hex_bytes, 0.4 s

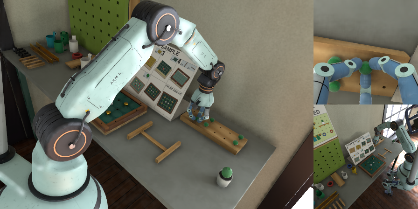R 257 632 793, 0 100 0, -46 0 89, 14, tips 0 -15 146, 13 7 146, -14 8 146. Base. Camera 678, 7 59 81, 99 -12 0

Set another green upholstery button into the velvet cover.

8EB82E561800800800FFF8008008007F780F802800800800800800800
